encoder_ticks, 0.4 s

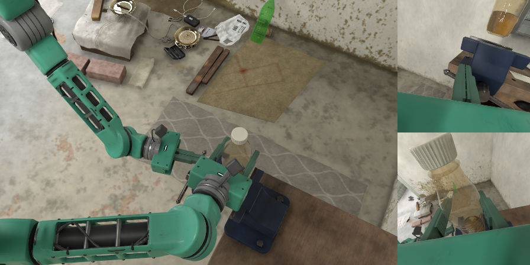R joints -7 -35 55 74 87 -73 125, 468 18 273, 40 86 -31, 91 -42 -1, 58. L joints -37 -36 29 58 25 53 136, 394 76 73, 98 -17 0, -17 -98 0, 0. Torso joints 530. Base. Camera 400 -355 986, -3 49 -87, 100 7 0
1969,1649,2670,2893,3040,1222,3475,58,1627,1639,2383,2710,2335,2654,3597,0,530,0,0,2048

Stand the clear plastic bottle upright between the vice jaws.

1969,1649,2671,2893,3040,1222,3475,49,1639,1653,2370,2694,2316,2660,3613,0,530,0,0,2048
